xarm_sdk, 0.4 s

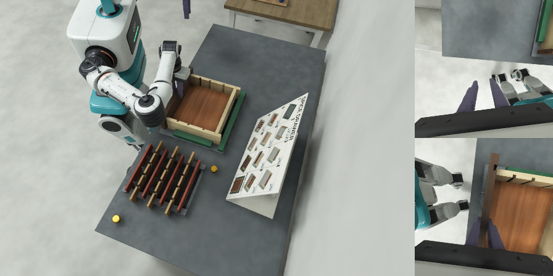R 314 -136 86, 1 0 -100, 95 -32 0, 18. L 331 301 196, 0 0 -100, -9 -100 0, 34. Base. Camera 483 -911 1021, -2 50 -86, 100 4 0
right.set_servo_cartesian([314.3, -135.9, 86.4, 179.8, -0.4, 71.5])
right.set_gripper_position(123)
left.set_servo_cartesian([331.0, 300.7, 195.7, 179.8, -0.1, -5.0])
left.set_gripper_position(228)
base.move(0.0, 0.0, 0.0)

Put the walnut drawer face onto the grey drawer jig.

right.set_servo_cartesian([315.1, -135.9, 78.4, 179.8, -0.3, 71.3])
right.set_gripper_position(0)
left.set_servo_cartesian([331.0, 300.8, 195.7, 179.8, -0.1, -5.0])
base.move(0.0, -0.1, 0.0)
